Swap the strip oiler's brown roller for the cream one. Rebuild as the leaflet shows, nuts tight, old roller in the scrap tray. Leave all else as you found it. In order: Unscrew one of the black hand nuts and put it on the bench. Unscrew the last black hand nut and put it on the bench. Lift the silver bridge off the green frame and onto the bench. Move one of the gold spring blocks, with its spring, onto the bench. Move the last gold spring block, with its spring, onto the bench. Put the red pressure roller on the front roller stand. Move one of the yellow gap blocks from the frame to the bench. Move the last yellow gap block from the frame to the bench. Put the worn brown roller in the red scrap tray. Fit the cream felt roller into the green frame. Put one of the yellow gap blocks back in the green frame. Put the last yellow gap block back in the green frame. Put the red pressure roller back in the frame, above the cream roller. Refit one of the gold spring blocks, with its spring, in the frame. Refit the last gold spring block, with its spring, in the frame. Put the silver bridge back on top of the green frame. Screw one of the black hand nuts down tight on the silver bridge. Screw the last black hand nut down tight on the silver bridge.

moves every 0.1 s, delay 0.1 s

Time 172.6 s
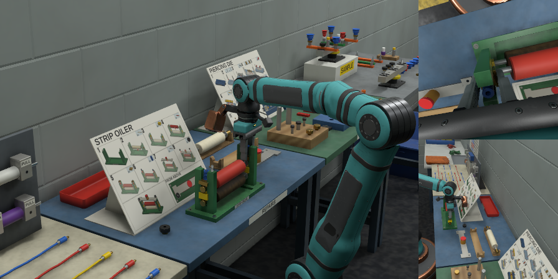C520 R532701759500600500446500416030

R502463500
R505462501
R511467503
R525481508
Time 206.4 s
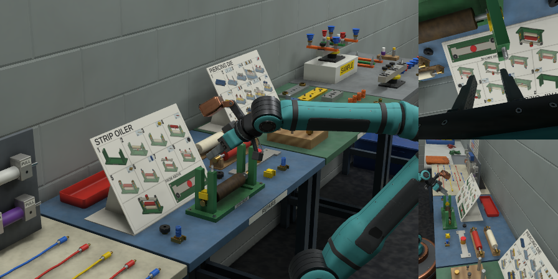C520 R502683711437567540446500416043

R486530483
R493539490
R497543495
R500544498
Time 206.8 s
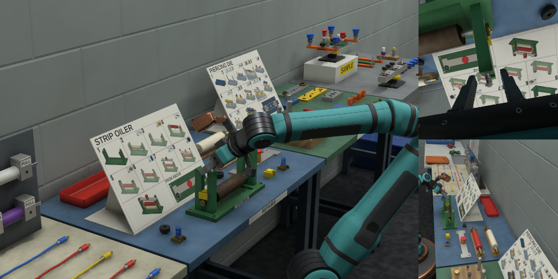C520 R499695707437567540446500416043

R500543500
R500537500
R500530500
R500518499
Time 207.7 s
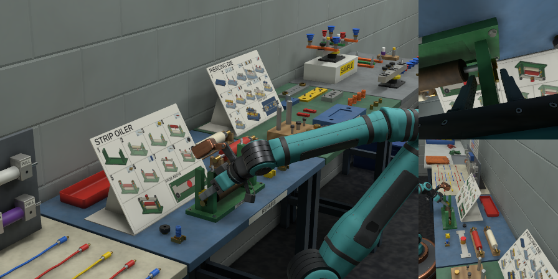C520 R499711707437567540447500416043

R500500500500500500461
R500499500
hold
hold
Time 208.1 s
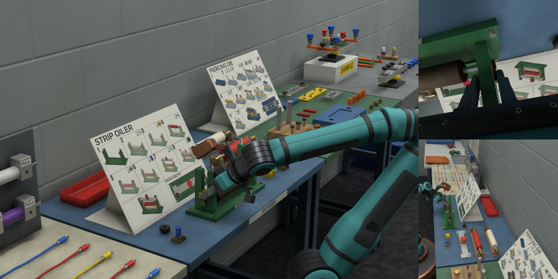C520 R499711707437567540447500415030

R500491500
R500482500
R500471500
R500463500
R500459500
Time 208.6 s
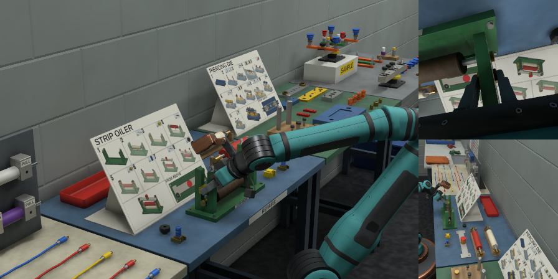C520 R499705707437567540447500415030

R500457500
R500457500
R500457500
R498457498
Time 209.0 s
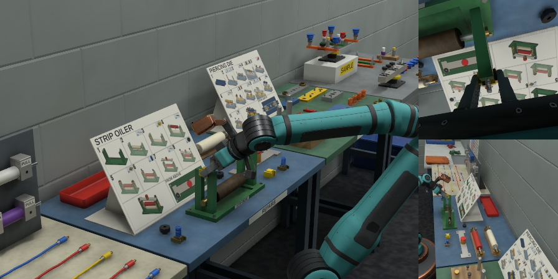C520 R499689707437567540447500415030

R495458494
R486468484
R477483474
R472509469
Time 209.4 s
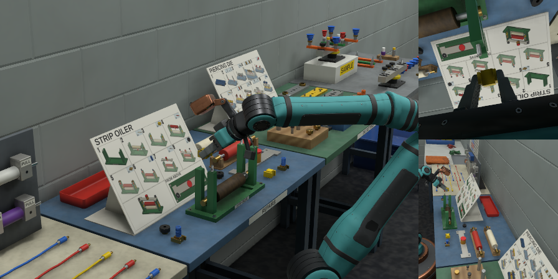C520 R496676703437567540446500416030

R473531470
R480549476
R485557481
R489561485
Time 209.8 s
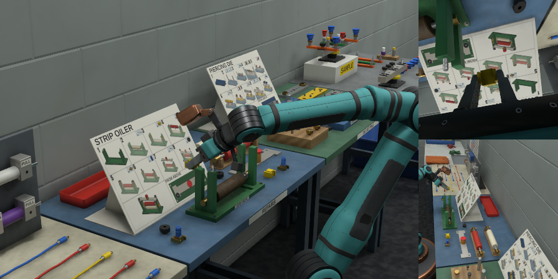C520 R487687694437567540446500416030

R490562487
R491561489
R493557491
R496546494
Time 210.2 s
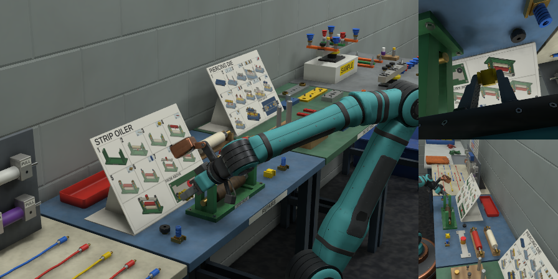C520 R483710689437567540446500416030

R498532496
R500517498
hold
hold
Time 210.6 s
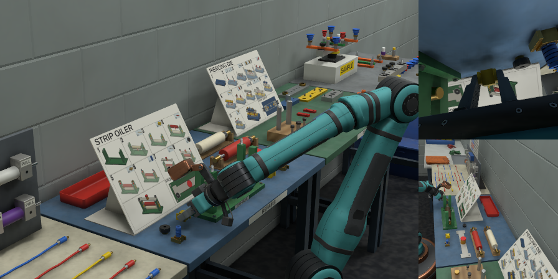C520 R482721688437567540446500416030

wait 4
R500499499
hold
hold
hold
R501503499
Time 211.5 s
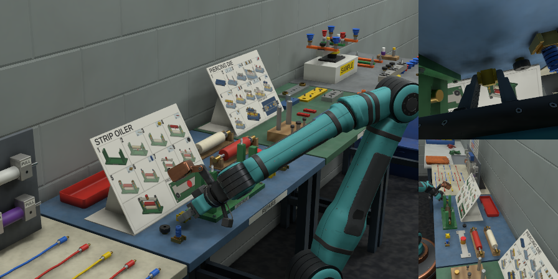C520 R482721688437567540446500416030

R501507499
R501510499
R501510499
R501507499
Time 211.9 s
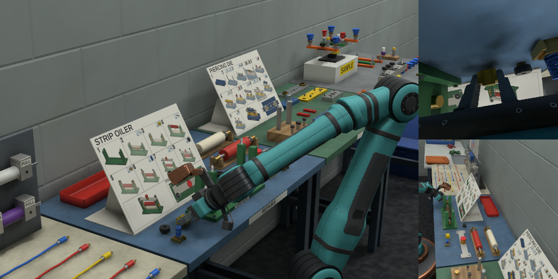C520 R483724688437567540446500416030

R501503500500500500513
hold
hold
hold
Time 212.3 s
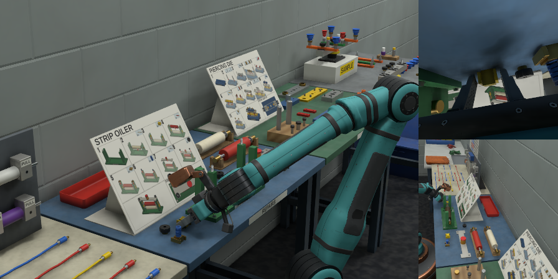C520 R483725688437567540446500416043

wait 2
R501491499
R502481499500500500515
R508471498499496498500
R517468497498492496500
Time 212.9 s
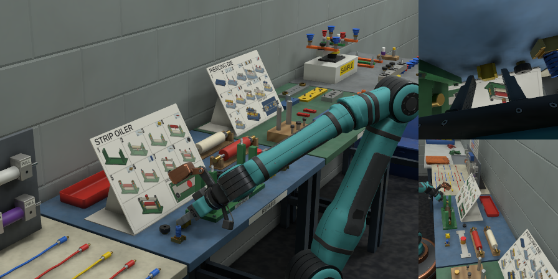C520 R483720687437568539447500415058

R534474494496483492500
R549484492495476489500
R555491493495473487500
R553493496496472486500
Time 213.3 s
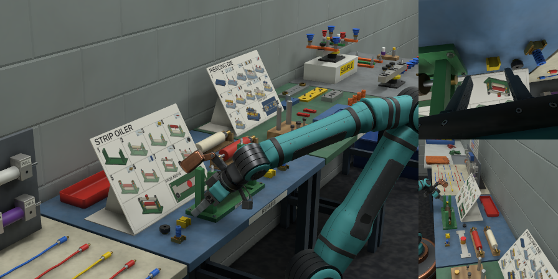C520 R499713686439577520471501404058

R544494500497474486500
R533494505498477488500
R524495510499481489500
R519495513500483490500
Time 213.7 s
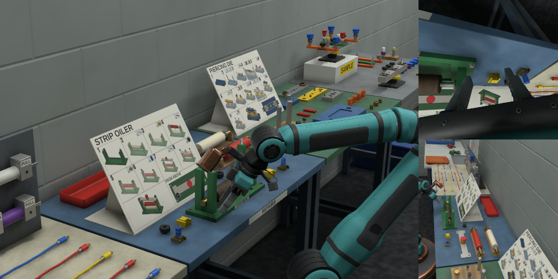C520 R512711687449586501500501400058

R515495515500483491500
R510494518501484492500
R506495521502485492500
R505495524502486492500
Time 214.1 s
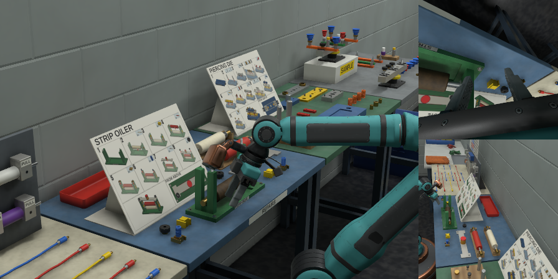C520 R517709693458591492520500402058

R505495525502486492500
R504494530503484491500
R503493537505481489500
R502492544506479488500
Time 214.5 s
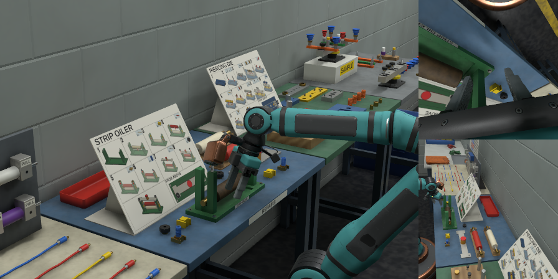C520 R518707704470594487540500408058

R503490552507476487500
R503489560509472486500
R503487565512470486500
R503489566513469486500
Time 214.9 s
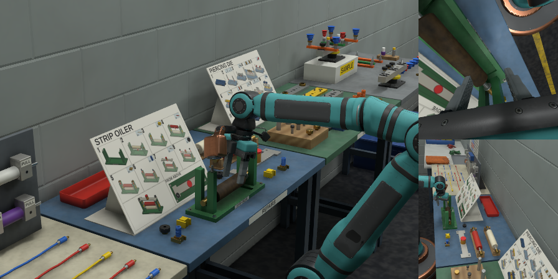C520 R519703724488599490568501427058

R503499553511475489500
R502513537508483492500
R501528520505491496500
R501537509
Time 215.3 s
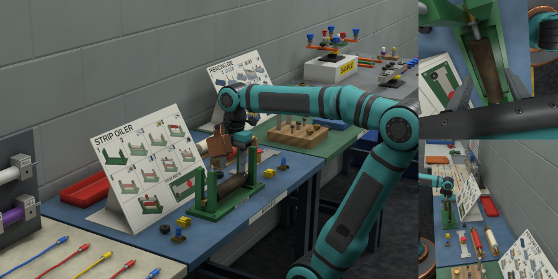C520 R520706739499600499584500446058

R501537503
R501531501
R501519500
hold
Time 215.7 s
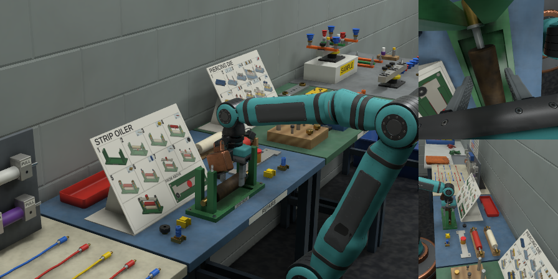C520 R520718740500600500584500446058

hold
R501499500500500500460
R501499500500500500460
R500499500500500500460
